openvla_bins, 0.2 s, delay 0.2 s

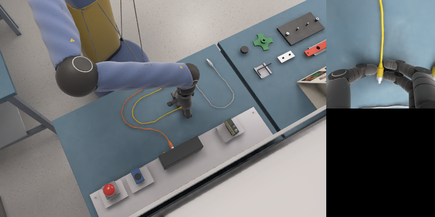R 94 -5 1355, 0 34 94, -42 -85 31, 13, tips 0 -19 159, 15 16 160, -15 17 160. Camera 1274, 1 -34 -94

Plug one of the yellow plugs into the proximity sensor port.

128 128 128 128 128 128 14 128 127 128 128 127 128 128 129 128
